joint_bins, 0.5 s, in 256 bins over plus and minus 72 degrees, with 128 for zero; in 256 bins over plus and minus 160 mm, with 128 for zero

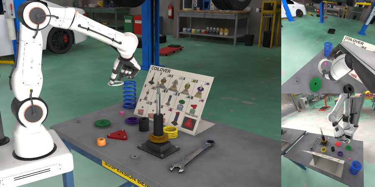R joints -4 3 113 35 64 -66, 532 224 962, -29 41 -87, 83 56 -1, 33, tips 21 31 176, 22 108 178, 9 64 89, -14 61 80, -31 59 72. Torso joints 380. Camera -114 -1214 1391, 46 83 -31, 87 -49 -2

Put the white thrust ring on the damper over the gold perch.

153 114 126 117 141 138 34 128 128 128 128 128 128 128 128 128 128 128 128 128 128 128 128
